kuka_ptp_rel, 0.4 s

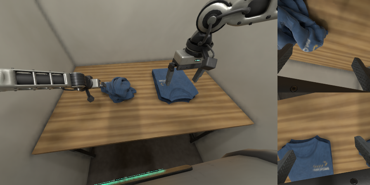R joints -37 130 39 121 -65 70 -128, 367 -236 309, 0 0 -100, 0 100 0, 110. L joints 93 35 -125 92 -135 42 -95, 580 189 131, 60 -3 -80, 5 100 0, 110. Torso joints 484. Base. Head -10 50. Camera 116 -13 572, 63 -11 -77, -17 -98 0

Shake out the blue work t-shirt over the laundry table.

R: PTP_REL {A1 -0.04, A2 0.07, A3 0.03, A4 -0.06, A5 0.04, A6 0.00, A7 -0.01}
L: PTP_REL {A1 -0.53, A2 -0.19, A3 0.07, A4 -0.88, A5 -0.60, A6 -0.42, A7 0.30}
